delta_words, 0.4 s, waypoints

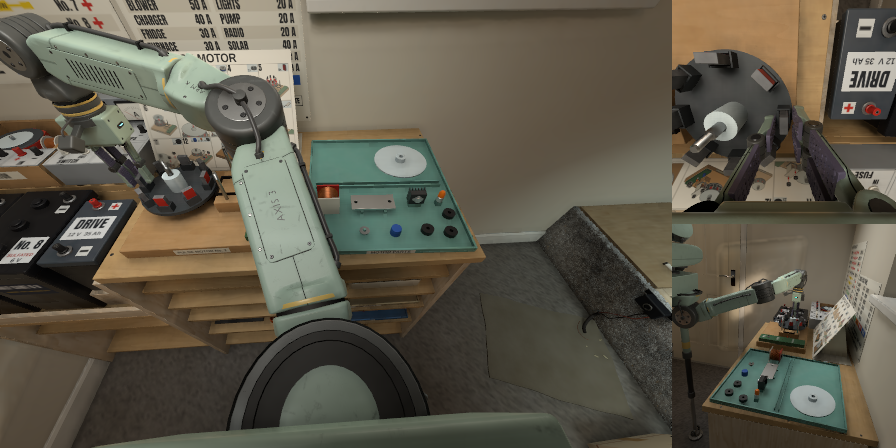R -454 359 428, 0 100 0, -100 0 -5, 21. Base. Head -3 52. Camera 467, 0 78 62, 100 0 0

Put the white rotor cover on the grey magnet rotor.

R right 6 up 44 B500500500 E501499
